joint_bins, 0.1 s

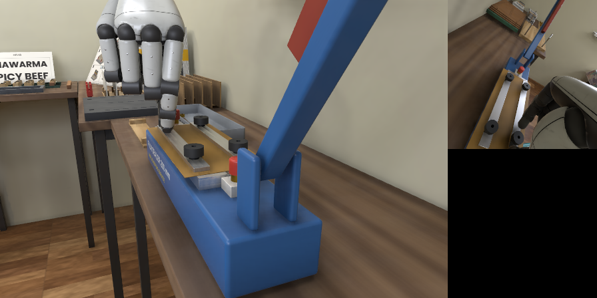R joints -13 4 92 -77 123 70, 520 -27 102, 0 0 -100, -18 -98 0, 17, tips 21 39 177, 21 95 178, 9 59 101, -14 58 91, -31 57 82. Torso joints 204. Base. Camera 411 -507 205, 37 88 -31, 92 -39 0

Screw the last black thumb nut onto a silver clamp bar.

127 123 134 132 116 124 31 128 128 128 128 128 128 128 128 128 128 127 129 128 128 129 128 128 128 128
